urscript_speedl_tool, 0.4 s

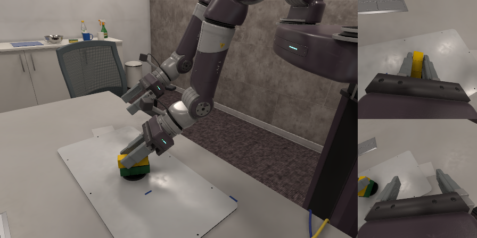R -157 294 706, -76 57 -30, -37 0 93, 94. L -120 345 476, -76 62 -19, -24 0 97, 28. Camera 1132, 1 44 90, 100 -3 0

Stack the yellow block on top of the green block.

speedl(in_tool([0.000, 0.000, 0.000, 0.00, 0.00, 0.00]), a=5) # right
rq_move(0) # right
speedl(in_tool([-0.001, 0.000, 0.001, 0.00, 0.00, 0.00]), a=5) # left
rq_move(254) # left
